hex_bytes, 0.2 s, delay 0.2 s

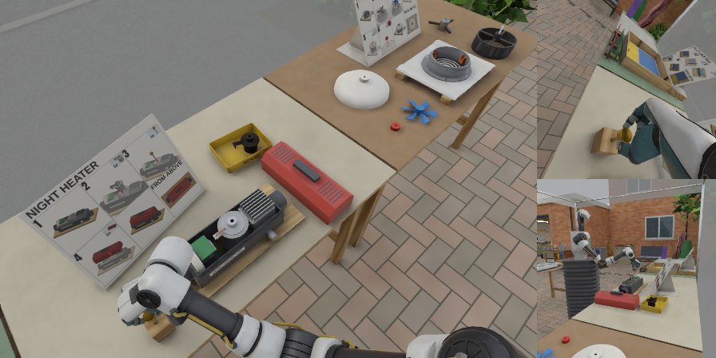R -287 809 208, 0 100 0, -91 0 -41, 10, tips 15 29 124, 16 65 125, 6 44 64, -10 41 57, -21 41 52. Base. Camera 931, -1 80 60, 100 1 0

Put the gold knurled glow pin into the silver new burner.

79C7586017FE7FC7F3FFF800800800800800800800800800800800800800800800800800800
